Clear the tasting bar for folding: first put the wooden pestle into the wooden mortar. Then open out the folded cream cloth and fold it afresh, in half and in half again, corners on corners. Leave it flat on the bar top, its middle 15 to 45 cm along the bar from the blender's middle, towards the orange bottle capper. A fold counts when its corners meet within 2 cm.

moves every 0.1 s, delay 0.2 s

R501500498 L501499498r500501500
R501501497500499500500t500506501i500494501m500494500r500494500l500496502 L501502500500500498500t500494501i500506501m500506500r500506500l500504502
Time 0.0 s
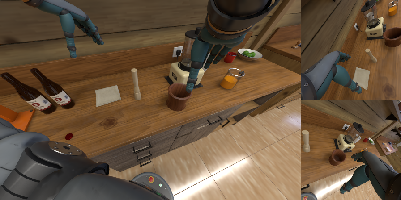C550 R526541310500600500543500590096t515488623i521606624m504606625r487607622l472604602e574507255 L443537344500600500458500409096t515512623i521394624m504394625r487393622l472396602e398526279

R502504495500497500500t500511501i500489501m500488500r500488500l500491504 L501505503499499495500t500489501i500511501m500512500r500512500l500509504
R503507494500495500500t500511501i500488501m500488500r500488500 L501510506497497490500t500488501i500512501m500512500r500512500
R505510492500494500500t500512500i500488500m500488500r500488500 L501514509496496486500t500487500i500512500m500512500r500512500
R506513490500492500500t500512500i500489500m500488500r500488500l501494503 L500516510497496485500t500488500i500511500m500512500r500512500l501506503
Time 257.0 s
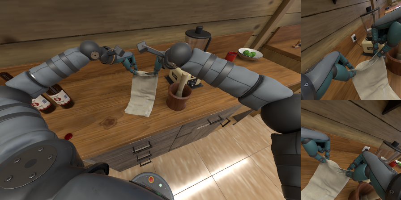C550 R504571361474593528512475596000t516535626i518549625m507544567r490541560l478540554e563542278 L478577369536593511463525411000t516464625i517448626m506456567r490459560l478460554e403552296

R502500501 L501501501
R501499498501500500500
hold
hold
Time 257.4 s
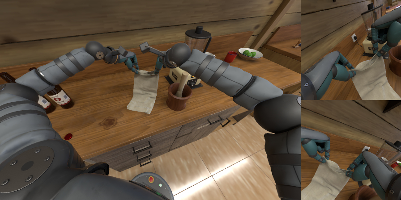C550 R505572364474592528512474596000t516535626i518549625m507544567r490541560l478540554e562543278 L478577372536592512463526411000t516464625i517448626m506456567r490459560l478460554e404552298

R500499498
hold
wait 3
R500506500499500500500 L500505500499499500500
R498513502498499500500 L498512501
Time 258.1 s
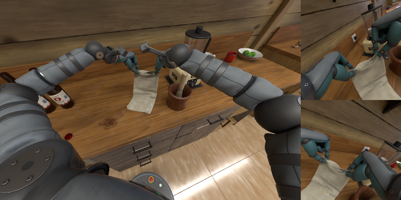C550 R505572364474592528512474596000t516535626i518549625m507544567r490541560l478540554e562542278 L478577372536592512463526411000t516464625i517448626m506456567r490459560l478460554e404552298

R497517504498498500500 L497517502498498501500
R498518504498498500500 L497518503
R498518503498498501500 L498518502498498501500
R497517501 L497517500498498501500
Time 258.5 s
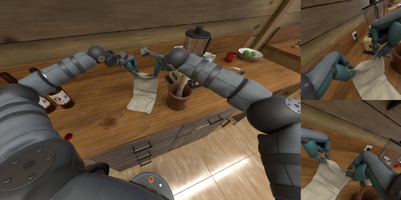C550 R503579366474593525510477597000t516535626i518549625m507544567r490541560l478540554e560546279 L477584373535593510465523409000t516464625i517448626m506456567r490459560l478460554e405553298

R496516495498499500500 L496516495498499501500
R495516488497499500500 L495514490498499501500
R494515482497500500500 L495512485497499501500
R495514479497500500500 L495511482497500501500
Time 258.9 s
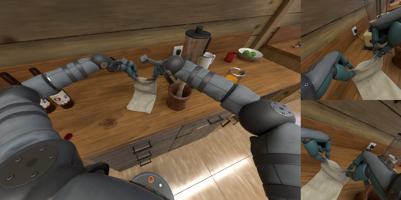C550 R501586364473594521508481598000t516535626i518549625m507544567r490541560l478540554e559549279 L475592372534594508467520408000t516464625i517448626m506456567r490459560l478460554e404554296

R494514478497500501500 L495510482497500502500
R494514478496500501500 L495511482497500502500
R495515480497500500500 L495512483497500501500
R495517480497500500500 L496513483497500500500
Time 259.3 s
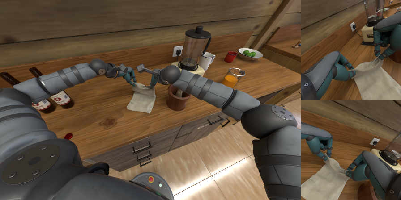C550 R499593356472595516508485599000t516535626i518549625m507544567r490541560l478540554e562552279 L473597364532595503467514407000t516464625i517448626m506456567r490459560l478460554e401553293

R495518481 L497514483497500501500
R496517481498500500500 L497514484498500501500
R497517482497500500500 L497515484498501501500
R496516483 L497514485
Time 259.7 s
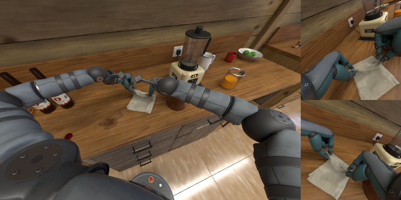C550 R496602347472595512508489599000t516535626i518549625m507544567r490541560l478540554e564555278 L471604357531595499467510406000t516464625i517448626m506456567r490459560l478460554e399552289

R496515485498499500500 L497512487498500501500
R497513487498500500500 L498510489
R498513488498500500500 L498510490499500501500
R498513488 L499509490499500500500
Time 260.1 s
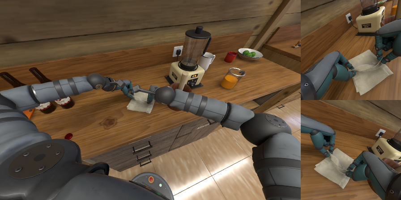C550 R494608342472595510508492599000t516535626i518549625m507544567r490541560l478540554e565559277 L469609353530595497466508406000t516464625i517448626m506456567r490459560l478460554e397551287

R498511489499500501500 L499509491498500500500
R499510490498500501500 L499508491
R500506493499500500500 L499505494
hold
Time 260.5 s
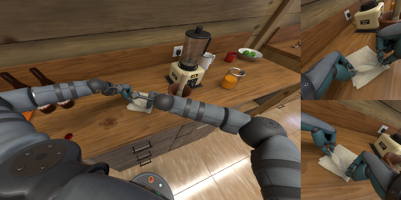C550 R494613337471595507508495600000t516535626i518549625m507544567r490541560l478540554e565562276 L468613349530595495466505406000t516464625i517448626m506456567r490459560l478460554e397551286

hold
R500500499
L501499498500500501500
R499502497498500500500 L500501497498500501500
R499504496496501500500 L499503495496500501500
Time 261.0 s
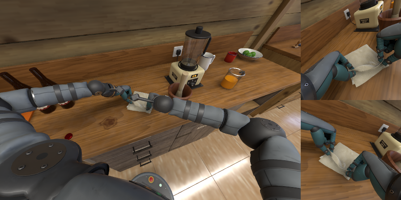C550 R493614337471596507508495600000t516535626i518549625m507544567r490541560l478540554e565562276 L468614349529596495466505406000t516464625i517448626m506456567r490459560l478460554e397551286

R499505496495502501500 L498505495496499502500
R498505496495502501500 L497505495496499502500
R499505496497501500500 L498505495497500501500
R500505497498500500500 L499505496498500501500
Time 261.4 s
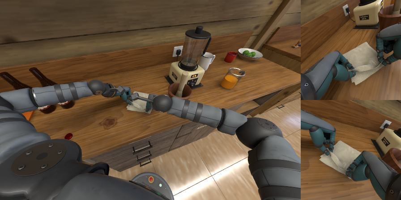C550 R492616335471596501511502599000t516535626i518549625m507544567r490541560l478540554e564562277 L467616347527596488467498406000t516464625i517448626m506456567r490459560l478460554e397551286

R500505498 L500505498
R500504498 L501504499
L501502498
R501500499
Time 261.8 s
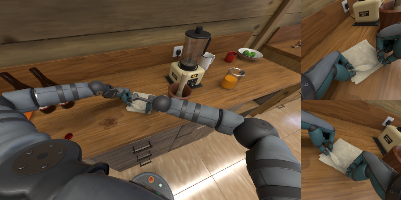C550 R492618335471596499510504599000t516535626i518549625m507544567r490541560l478540554e563563277 L467618346526596487467496406000t516464625i517448626m506456567r490459560l478460554e397552287

hold
L501500499
hold
R500500497t499506498i499499499m500500501r500500501l501500502 L500500498t500495498i500503499m500500502r500500501l501500501
R500500496t499498499i498511502m500500505r500500503l500500503 L500499496t499503499i498491501m500501505r500502503l501502503
R501500496t499493498i498513500m500500506r500500504l500500503 L499499495t500508499i498484501m500500506r500503504l501502503
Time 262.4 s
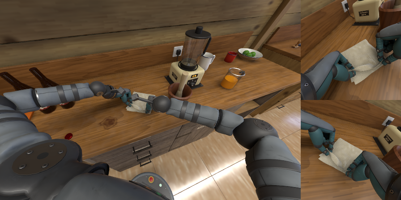C550 R492618335471596500510504599000t516535626i518549625m507544567r490541560l478540554e563564277 L467618346526596487467497406000t516464625i517448626m506456567r490459560l478460554e397552287

R501499496t500492499i498518501m500500506l500500503 L499500496t500509499i499487499m500500505r500502503l500501503
R500499496i498520499r500500502 L500500496t500507500i499488498r500500502
R500500496t500497500i499515498r500500502 L500500496i499491497l500500502
R500500496i499509498l500499501 L500499496i499495499r500499501
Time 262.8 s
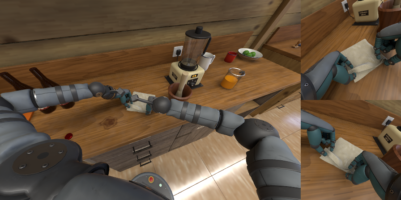C550 R492618334471596500511504599012t515527624i515565626m507544574r490541564l478540558e564564277 L466618345526596487467497406012t515473624i516435625m506456574r490461564l479461558e397551286

R500500496r500499501 L500499496i500500501r500499501
R500499496i500499500r500499501l501499501 L499499496t500495499i500501501r500499501
R500499496i500494501 L499500496t501490498i501506499m500500498r500499499l500499499
Ri500494502 Lt501487497i501510498m500500497r500500497l501500497
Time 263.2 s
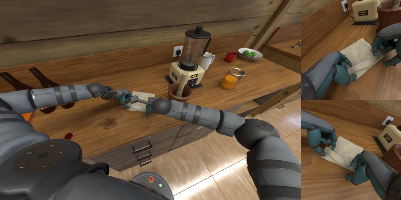C550 R492618332471596500511504599017t515526624i515573624m507544575r490540566l478539559e564564277 L466618344526596487467497406013t515471624i515431625m506456574r490460565l479461559e396550285

Ri500495501 Li501508498m500500497l501499497
Lt500495499m500500497r500500497
Ri500497500 Lt500500501i500500501m500500497r500500497l501500498
Lt499503501i499497501m500500497l500500498
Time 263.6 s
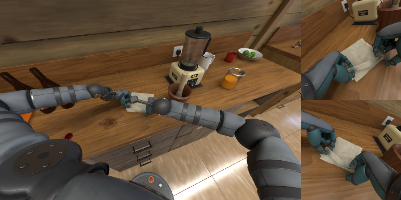C550 R492618332471596500511504599015t515526624i515568625m507544575r490540566l479539559e564564277 L466618343526596487467497406000t516461621i516440623m506456570r490460562l479461556e396550285

R500499498 L501498499t499502501m500500497r500499498l500500498
R500495498 L501495499l500499499
R500491498 L500491498t500501501i500498501m499500500r499499500l500499500
R501489498 L499489498t500502501m500500502r499500502l500500502
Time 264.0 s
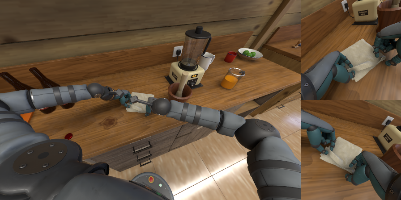C550 R492617332471596500510504599014t515526624i515566626m507544575r490540566l479539559e564563277 L466617343526596487467496406001t515463623i516437624m506456567r491459559l479460554e396550285

R501489499i500501500 L499489498t500510501i500497501m500500508r500501507l500501506
R499490502499500501500 L499490498m500500507
R498494502 L500494498r500500504
L500498499
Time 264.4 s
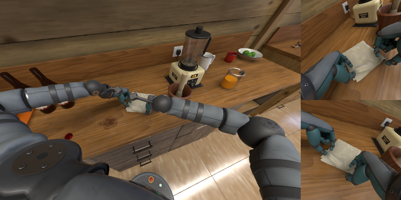C550 R492613333470595499510504599014t515526624i515567626m507544575r490540566l479539559e564561277 L465613343526596487467497406010t515470624i516434625m506457573r490460565l479461559e395549283

L500499499i499500500
R500499498
R500499499
R497499503498499502500 L498499496498502499500
R492499508496498504500 L495497494495505498500
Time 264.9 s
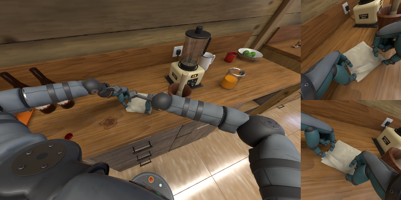C550 R491613333470595499510505599014t515526624i515567626m507544575r490540566l479539559e564561277 L465613343526596487467497406013t515473624i515433625m506456574r490460566l479461560e395549283

R488498512495498506500 L492496493493508497500
R486498514494498507500 L491495493493509496500
R485498515494498507500 L492495493493508495500
R485498514494497507500 L494495493494507496500
